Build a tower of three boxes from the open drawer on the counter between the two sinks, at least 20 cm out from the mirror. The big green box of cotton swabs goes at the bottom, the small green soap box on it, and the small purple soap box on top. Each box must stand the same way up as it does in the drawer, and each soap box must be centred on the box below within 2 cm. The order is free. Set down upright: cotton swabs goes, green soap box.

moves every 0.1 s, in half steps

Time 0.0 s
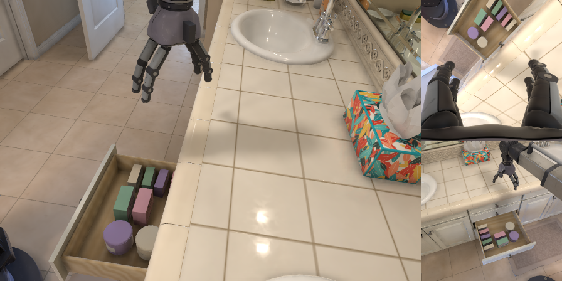C543 R490583381500600500579500561126t518426647i518574647m482574647r482426647e465521376

hold
R492500505500496500500t500506500i500494500m500494500r500506500
R480500514500490500500t500510500i500491500m500491500r500509500
R467500524500482500500t500511503i500484504m500484504r500516504
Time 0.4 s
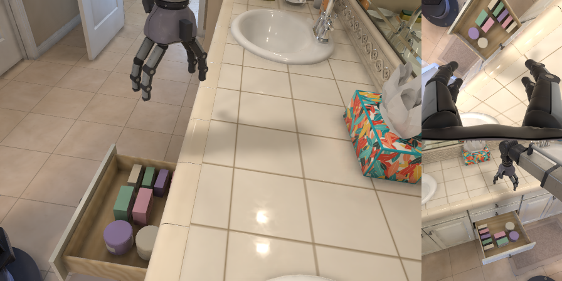C543 R487583383500600500576500565116t518434647i518566647m482566647r482434647e463521378

R455500531500474500500t500499500i500500499m500500499r500500499
R448500536500470500500t500499499i500499499m500499499r500501499
R443500540500468500500
R442500542500466500500t500503499
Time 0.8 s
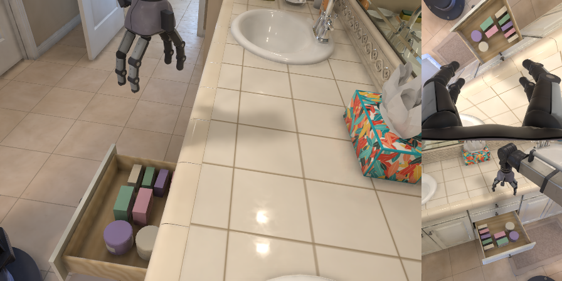C543 R478583390500600500563500578112t518435647i518563647m482563647r482437647e454521383

R441500544500466500500t500516502i500477502m500478502r500523502
R442500542500466500500t500501500i500499500m500499500r500501500
R440500541502466501500t500497499i500505499m500505499r500495499
R440500541502468501500
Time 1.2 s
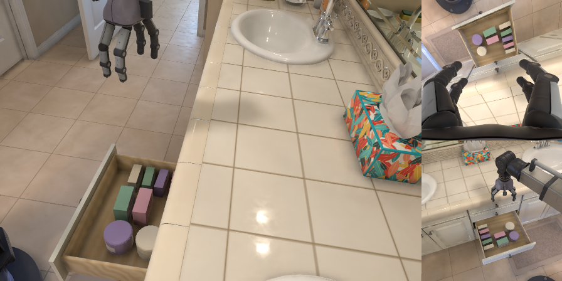C543 R464583399500600500539500592106t518438647i518560648m482560648r482440648e442521391

R442500542500468500500
R446500540500470500500
R454500533499472502500
R464500525501480503500
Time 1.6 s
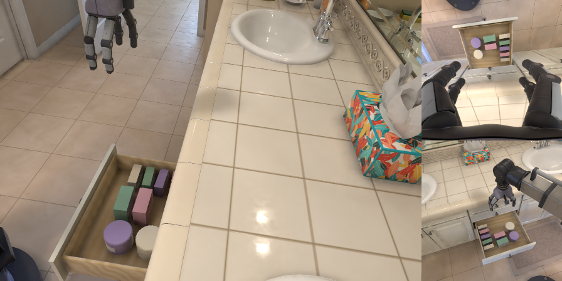C543 R454583406500600500521500598109t518437646i518562647m482563647r482438647e431521397

R475500518502486501500i500501500r500499500
R487500511500492500500
R495500504500496500500
R499500502
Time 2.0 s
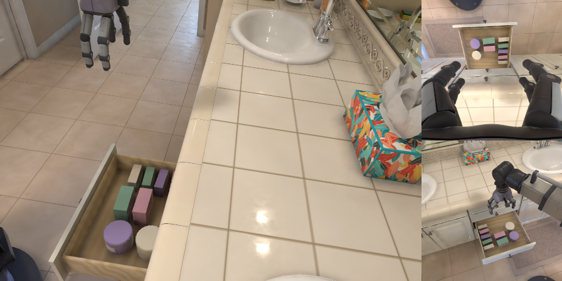C543 R451583409500600500514500599110t518437646i518563647m482563647r482437647e428521399

hold
hold
R500502500
R500506500
R500514500e500514500
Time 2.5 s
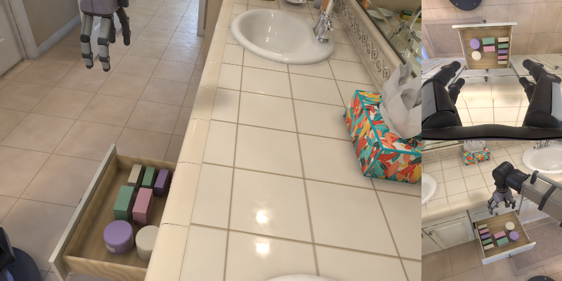C543 R451583409500600500514500599110t518437646i518563647m482563647r482437647e428522399

R500522500e500522500
R500528500e500528500
R501534498e500534500
R501540498e500540500
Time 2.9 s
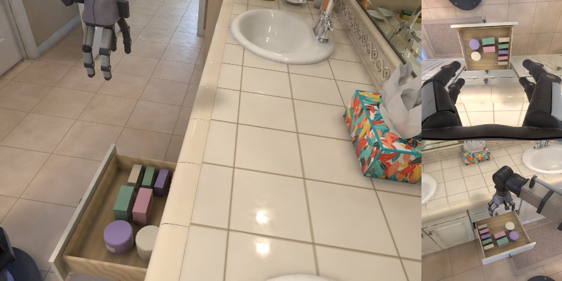C543 R451589409500600500514500599110t518437646i518563647m482563647r482437647e428527399

R500548500e500544500
R500554500e500546500
R500560500e500548500
R500562500e500548500
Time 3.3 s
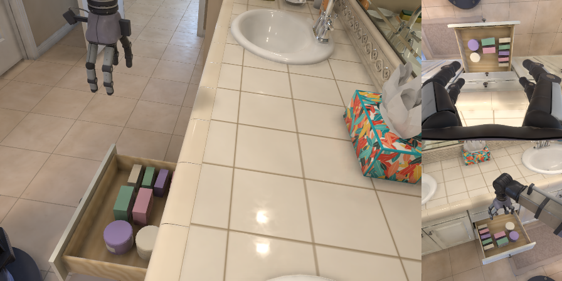C543 R451598409500600500514500599110t518437646i518563647m482563647r482437647e428536399

R500562500e500548500
R500560500e500546500
R500560500e500546500
R500560500e500548500
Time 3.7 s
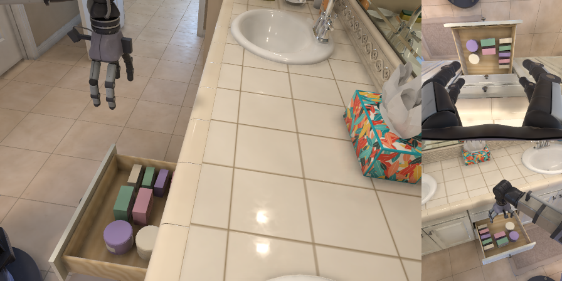C543 R451609409500600500514500599110t518437646i518563647m482563647r482437647e428546399

R500560500e500546500
R500562500e500546500
R500562500e500548500
R500560500e500546500
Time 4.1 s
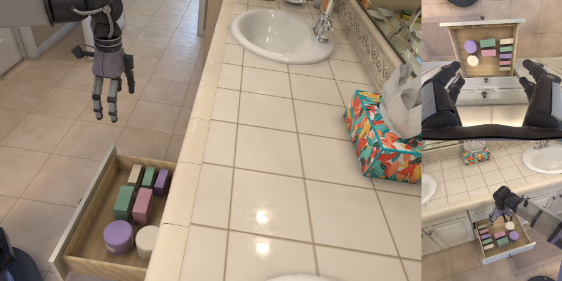C543 R451619409500600500514500599110t518437646i518563647m482563647r482437647e428557399

R500560500e500546500
R500558500e500546500
R500560500e500546500
R500562500e500546500
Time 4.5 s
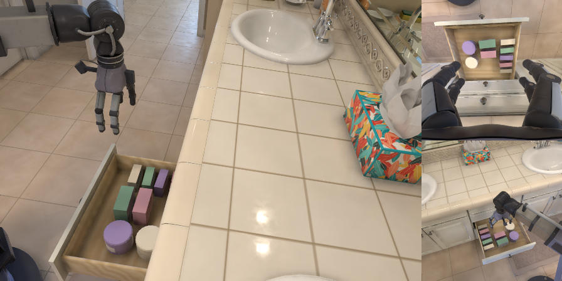C543 R451629409500600500514500599110t518437646i518563647m482563647r482437647e428567399

R500558500e500546500
R500560500e500546500
R500560500e500546500
R500560500e500546500
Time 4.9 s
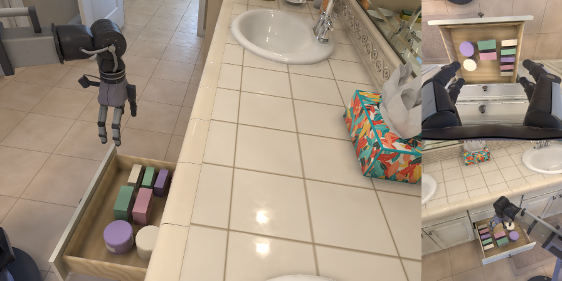C543 R451639409500600500514500599110t518437646i518563647m482563647r482437647e428577399

R500560500e500546500
R500560500e500546500
R500560500e500548500
R500560500e500546500
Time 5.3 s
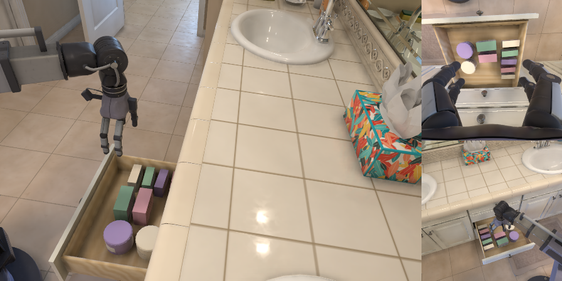C543 R451648409500600500514500599110t518437646i518563647m482563647r482437647e428586399

R500562500e500548500
R500560500e500546500
R500560500e500546500
R500558500e500546500
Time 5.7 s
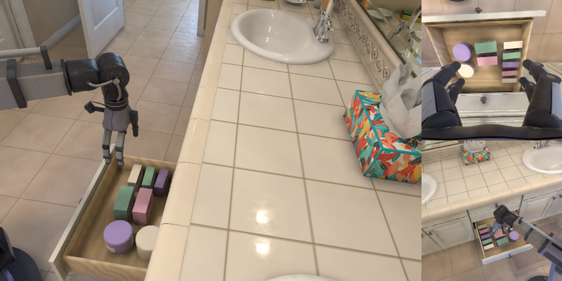C543 R451659409500600500514500599110t518437646i518563647m482563647r482437647e428597399

R500560500e500546500
R500562500e500546500
R500560500e500546500
R500558500e500546500
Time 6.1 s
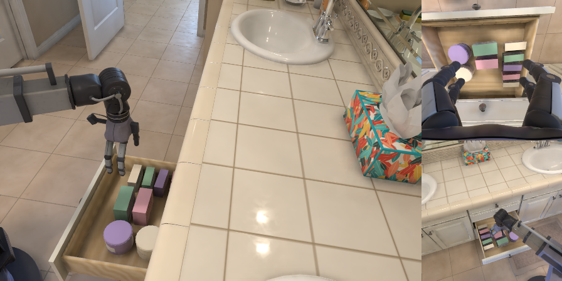C543 R451669409500600500514500599110t518437646i518563647m482563647r482437647e428607399

R500558500e500546500
R500554500e500546500
R500548500e500546500
R500540500e500540500
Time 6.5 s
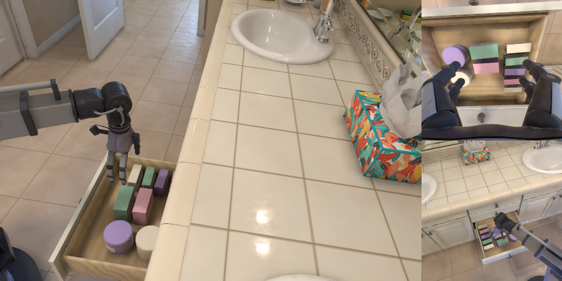C543 R451679409500600500514500599110t518437646i518563647m482563647r482437647e428617399

R500528500e500528500
R500516500e500516500
R500510500e500510500
hold
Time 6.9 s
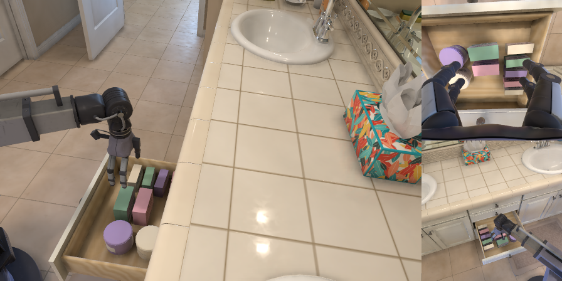C543 R451683409500600500514500599110t518437646i518563647m482563647r482437647e428621399

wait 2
R500502500
R500512500e500512500
R500526500e500526500
R500542500e500538500
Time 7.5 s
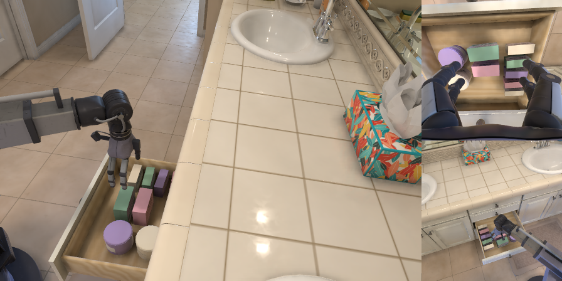C543 R451685409500600500514500599110t518437646i518563647m482563647r482437647e428623399

R500556500e500546500
R500562500e500548500
R500558500e500546500
R500560500e500546500
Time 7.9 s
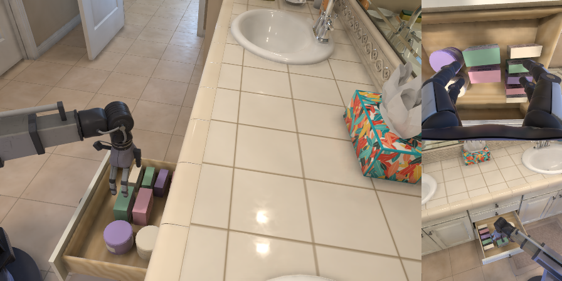C543 R451695409500600500514500599110t518437646i518563647m482563647r482437647e428633399

R500560500e500546500
R500556500e500546500
R500548500e500546500
R500530500e500530500
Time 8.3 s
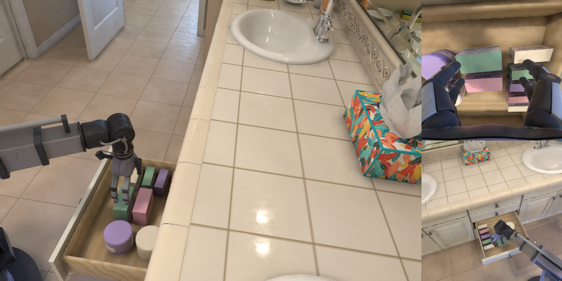C543 R451705409500600500514500599110t518437646i518563647m482563647r482437647e428643399

hold
R500498500
hold
hold
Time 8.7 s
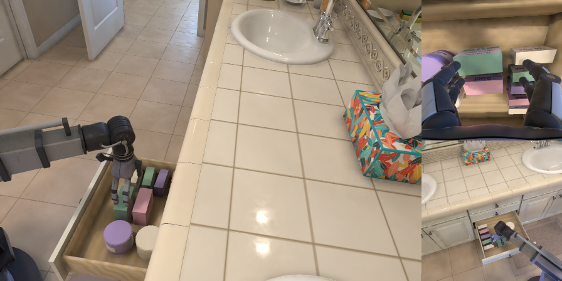C543 R451706409500600500514500599110t518437646i518563647m482563647r482437647e428645399

R493500484500494500500
R485500470500488500500
R483500466500488500500
R487500476500490500500
